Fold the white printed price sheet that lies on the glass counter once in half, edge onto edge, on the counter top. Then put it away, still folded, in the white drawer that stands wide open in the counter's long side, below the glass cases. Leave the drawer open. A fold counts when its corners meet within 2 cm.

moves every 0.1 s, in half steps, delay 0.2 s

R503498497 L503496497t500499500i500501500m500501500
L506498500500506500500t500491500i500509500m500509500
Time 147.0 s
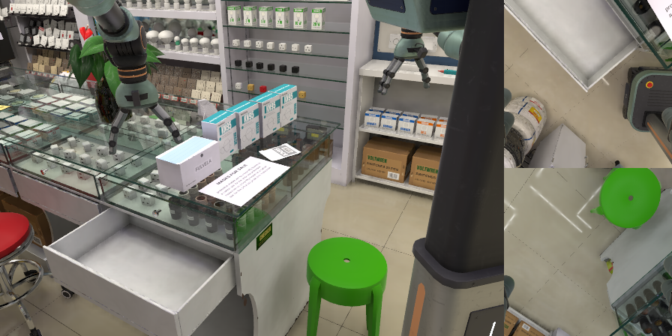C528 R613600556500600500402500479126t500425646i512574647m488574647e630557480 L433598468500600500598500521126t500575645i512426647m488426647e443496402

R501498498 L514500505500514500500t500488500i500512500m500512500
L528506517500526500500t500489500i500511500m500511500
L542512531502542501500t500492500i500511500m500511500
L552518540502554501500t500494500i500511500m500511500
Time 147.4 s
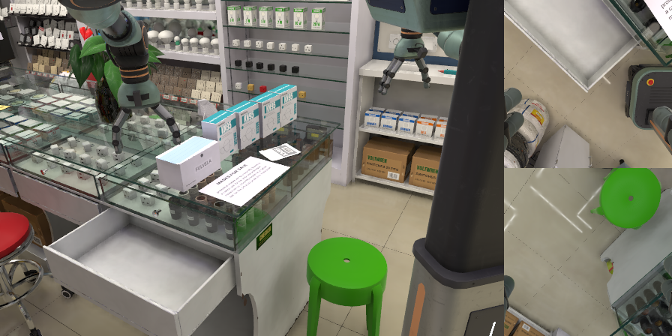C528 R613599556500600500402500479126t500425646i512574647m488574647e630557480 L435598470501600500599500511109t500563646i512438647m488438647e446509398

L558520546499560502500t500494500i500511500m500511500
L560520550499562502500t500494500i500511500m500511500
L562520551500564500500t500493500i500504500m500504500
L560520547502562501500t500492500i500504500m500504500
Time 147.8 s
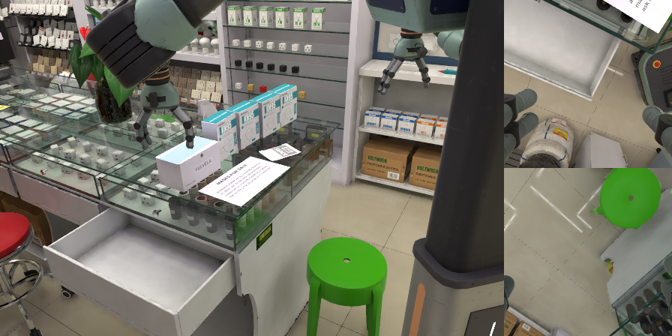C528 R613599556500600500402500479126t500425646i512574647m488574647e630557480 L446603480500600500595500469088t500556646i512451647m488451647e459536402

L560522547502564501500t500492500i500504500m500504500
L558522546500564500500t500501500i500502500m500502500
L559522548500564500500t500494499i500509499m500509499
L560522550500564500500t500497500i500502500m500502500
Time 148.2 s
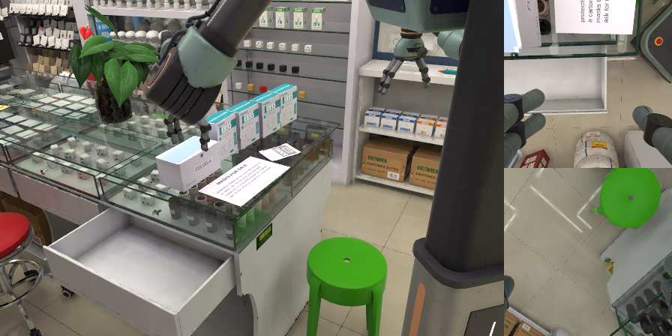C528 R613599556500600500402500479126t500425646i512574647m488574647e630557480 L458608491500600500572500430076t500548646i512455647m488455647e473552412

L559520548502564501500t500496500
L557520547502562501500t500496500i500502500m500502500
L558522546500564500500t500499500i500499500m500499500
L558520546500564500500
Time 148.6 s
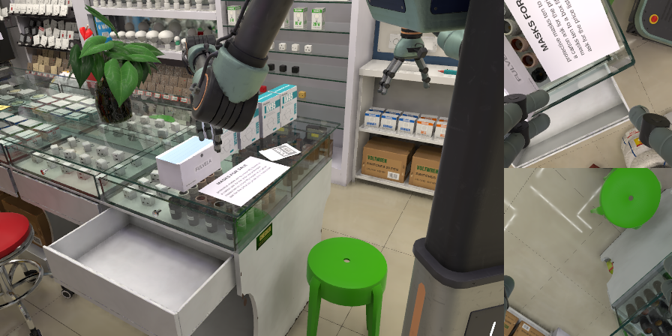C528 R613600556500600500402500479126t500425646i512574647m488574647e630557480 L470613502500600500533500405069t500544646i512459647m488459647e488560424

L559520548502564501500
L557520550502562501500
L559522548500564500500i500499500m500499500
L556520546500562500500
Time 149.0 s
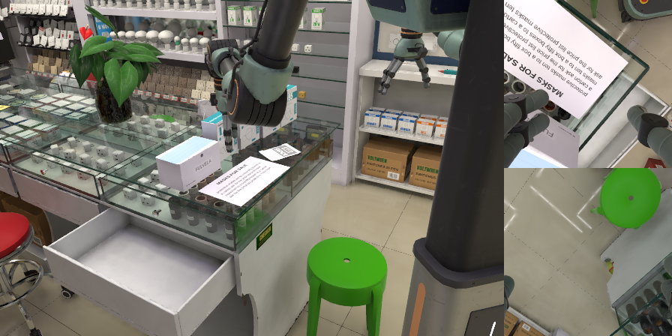C528 R613599556500600500402500479126t500425646i512574647m488574647e630557480 L482618512500600500487500401069t500544646i512458647m488458647e502563435

L553520543502558501500
L542514534502546501500
L528508519500530500500
L516504512500518500500
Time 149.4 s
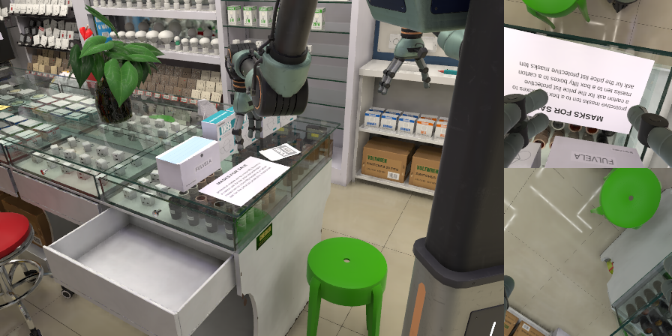C528 R613600556500600500402500479126t500425646i512574647m488574647e630557480 L493622522500600500449500414070t500544646i512457647m488457647e511562444

hold
hold
L500498497
hold
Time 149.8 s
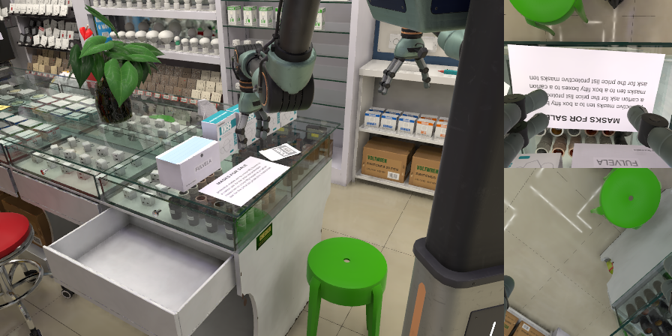C528 R613600556500600500402500479126t500425646i512574647m488574647e630557480 L495623523500600500442500418070t500544646i512457647m488457647e513562446

hold
L501496496
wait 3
R501504498 L501504498
R501516498e500516503 L501514498e500516503
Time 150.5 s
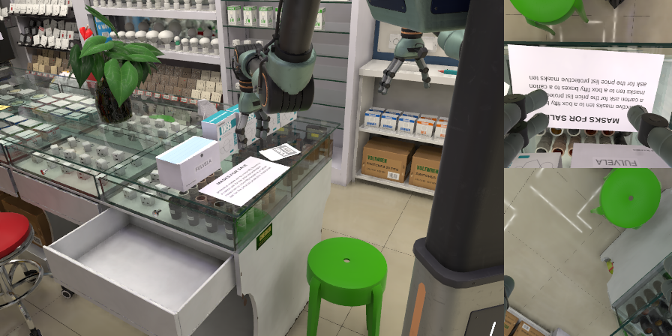C528 R613600556500600500402500479126t500425646i512574647m488574647e630557480 L495623523500600500442500418070t500544646i512457647m488457647e513562445

R501526496e500528503 L501524498e499528502
R500524497e500528503 L500524497e499530502
R498510499
L500502497
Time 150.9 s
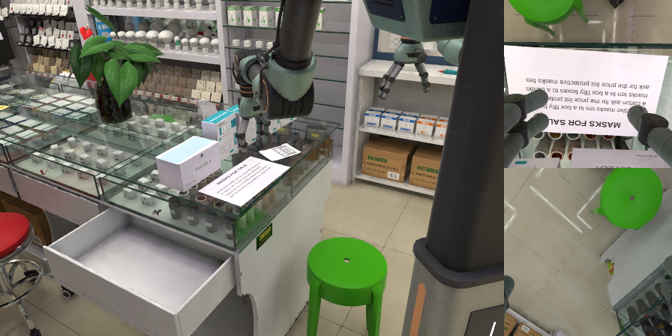C528 R613604556500600500402500479126t500425646i512574647m488574647e630562480 L495627523500600500442500418070t500544646i512457647m488457647e513567445

hold
R503498497
hold
L501500498
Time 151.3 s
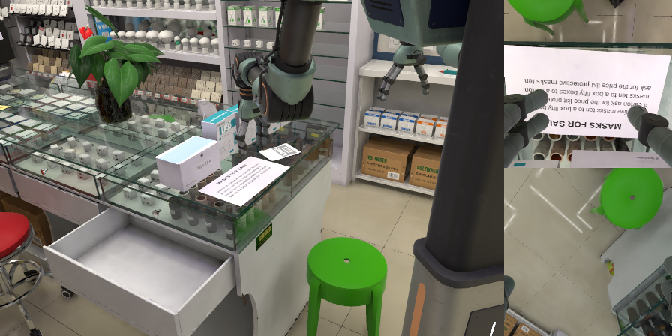C528 R613605556500600500402500479126t500425646i512574647m488574647e630562480 L495628523500600500442500418070t500544646i512457647m488457647e513567445

L497508503
L493520508500502500500
R500498497 L485540511
L481558515501502498500
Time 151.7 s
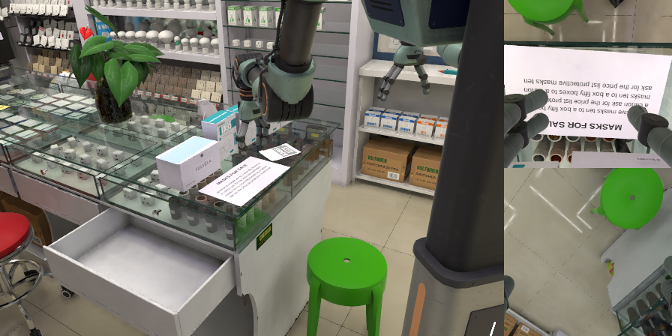C528 R613605556500600500402500479126t500425646i512574647m488574647e630562480 L494630524500600500442499419070t500544646i512457647m488457647e512566446

L479566518
L476570519502502501500
L481562515502502501500
L489550509
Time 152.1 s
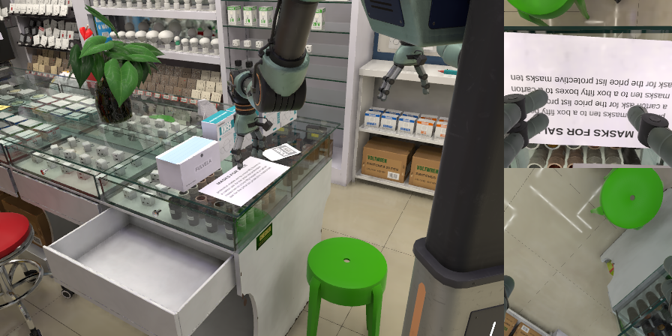C528 R613605556500600500402500479126t500425646i512574647m488574647e630562480 L490644528500600500441500419070t500544646i512457647m488457647e509562454

L496536502
L500530497
L501520496
L503512497
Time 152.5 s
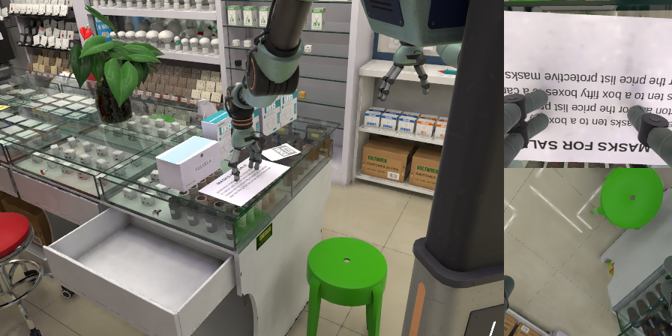C528 R613605556500600500402500479126t500425646i512574647m488574647e630562480 L488653529500600500441500419070t500544646i512457647m488457647e507557461

L501504498
hold
hold
hold
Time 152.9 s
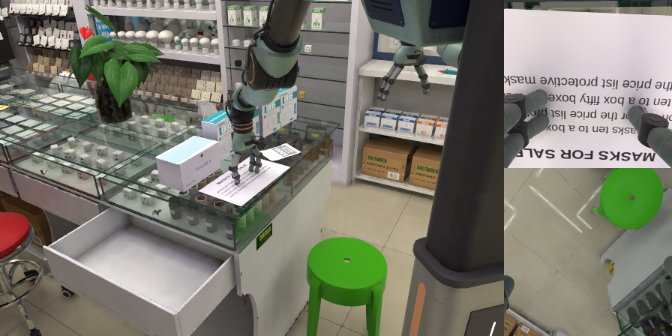C528 R613605556500600500402500479126t500425646i512574647m488574647e630562480 L488655529500600501441501420069t500544646i512458647m488458647e507556463

L501502496i500499500m500499500
L501504496
Lt500500499
hold
Li500498500m500498500
hold
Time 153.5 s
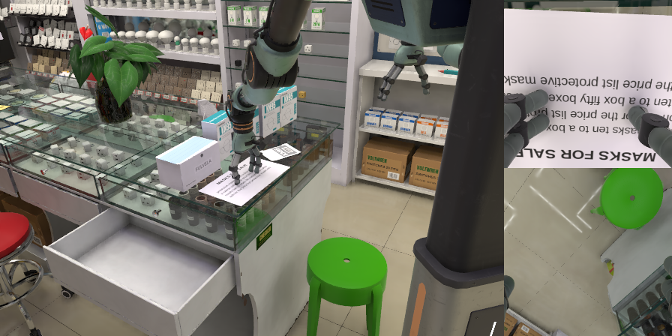C528 R613604556500600500402500479126t500425646i512574647m488574647e630562480 L488655530500600501440501420069t500544645i512458646m488458646e507555464

Lt500500501
hold
Li500497501m500497501
hold
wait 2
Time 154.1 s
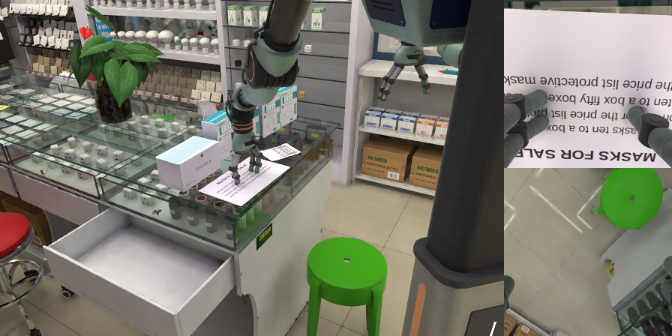C528 R613604556500600500402500479126t500425646i512574647m488574647e630562480 L488655530500600501441501420069t500544646i512458646m488458646e507555464

hold
hold
Lt500501500
hold
hold
Lm500497501
hold
Li500496500
Lm500496500
hold
Lt500502500
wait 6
L502502494i500497500
hold
hold
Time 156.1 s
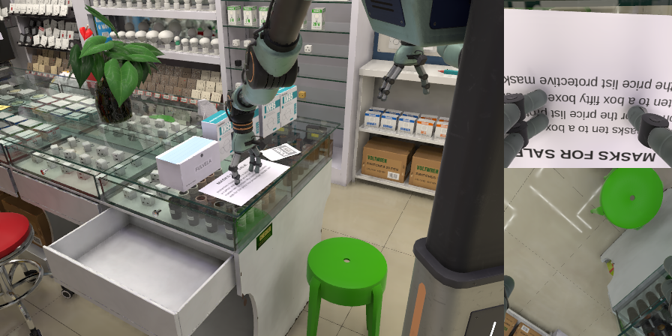C528 R613604556500600500402500479126t500425646i512574647m488574647e630562480 L488655530500600501441501420070t500544646i512457647m488457647e507555463

Lt500498499i500502500m500501500
Lt500489500i500511500m500511500
L502504494t500488500i500512500m500512500
Lt500488500i500512500m500512500
Lt500488500i500512500m500512500
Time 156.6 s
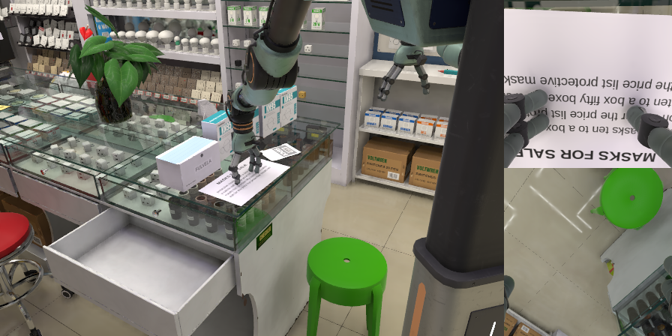C528 R613604556500600500402500479126t500425646i512574647m488574647e630562480 L488655530500600501441501420062t500539645i512461647m488461647e507555464

Lt500489500i500512500m500512500
Lt500497500i500502500m500502500
L501504493t500493498i500504499m500505499
Lt500491498i500505499m500506499
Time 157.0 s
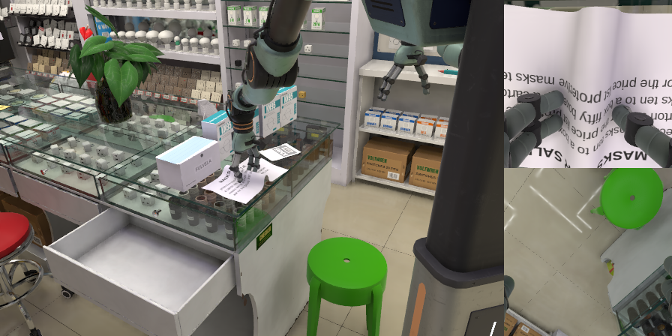C528 R613604556500600500402500479126t500425646i512574647m488574647e630562480 L488655530500600501441500420037t500528646i512475646m488473647e507555464

hold
Li500504499m500505499
Lt500496499i500504499m500505499
Li500504500
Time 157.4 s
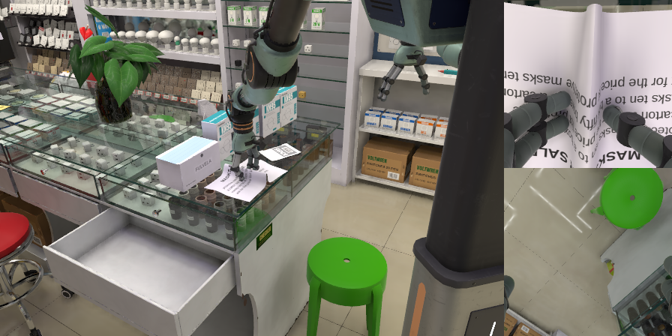C528 R613605556500600500402500479126t500425646i512574647m488574647e630562480 L488655530500600501441501420025t500520644i512478645m488477646e507555464

Lt500497500m500503500
L500496497500500500500t500499500
L501492496
L501486493t500499500i500501500m500502500
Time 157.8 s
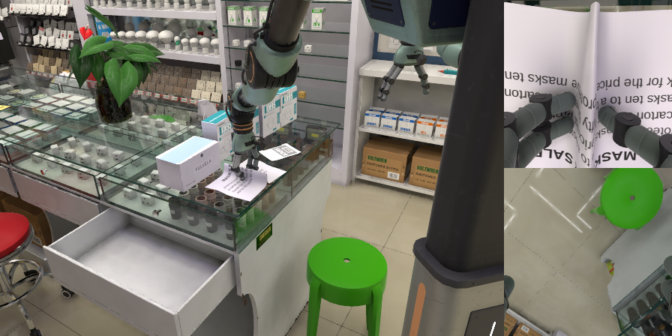C528 R613604556500600500402500479126t500425646i512574647m488574647e630562480 L488655530500600501441501420018t500517643i512482645m488481645e507555464

L501482493
L501480496
L501476498t500500501m500501501
L501466498503500497500
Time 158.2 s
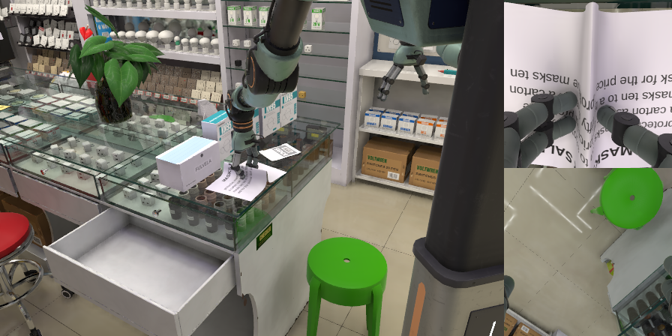C528 R613604556500600500402500479126t500425646i512574647m488574647e630562480 L488653529500600501441501420017t500516643i512483645m488482645e507558460

L498452499507500492500i500501500
L498440496512500489500t500499500m500501500
L495436496515498489500t500498500i500502501
L495438496516496488500m500501500
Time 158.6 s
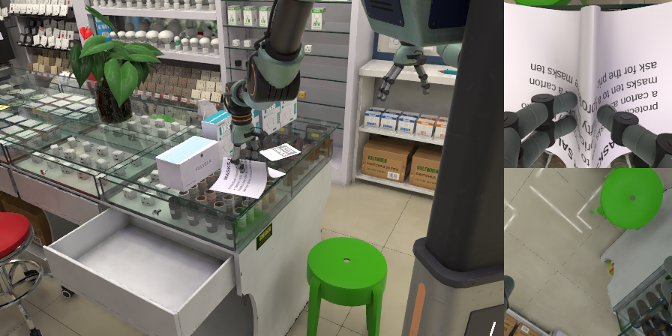C528 R613605556500600500402500479126t500425646i512574647m488574647e630562480 L488645530503600504441505420017t500516644i512483645m488483646e506562452

L496436499517496486500i500502500m500502500
L498440499517496486500t500498500
L498448499515496489500i500502500m500502500
L498460499512496492500i500502500m500502500
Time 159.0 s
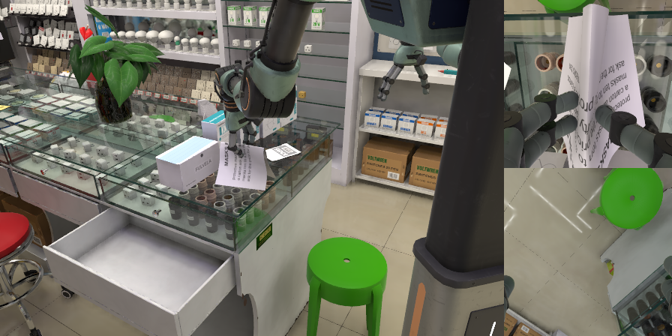C528 R613604556500600500402500479126t500425646i512574647m488574647e630562480 L487632530512598516444520420013t500515644i512485646m488484646e502566443

L498472499509498492500t500498500i500502500
L498482499507498495500i500502500m500502500
hold
Lt500498500i500502500m500502500
